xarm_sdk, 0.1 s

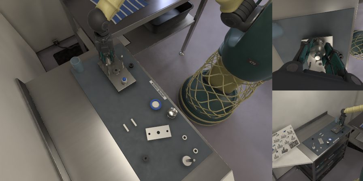R 694 -601 77, 0 1 -100, -78 62 0, 38. Camera 995 -165 755, -34 -26 -90, -64 76 2
arm.set_servo_cartesian([693.7, -600.7, 77.0, 180.0, 0.5, -128.7])
arm.set_gripper_position(289)

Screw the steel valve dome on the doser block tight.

arm.set_servo_cartesian([693.4, -600.5, 77.3, 179.9, 0.0, -155.2])
arm.set_gripper_position(271)
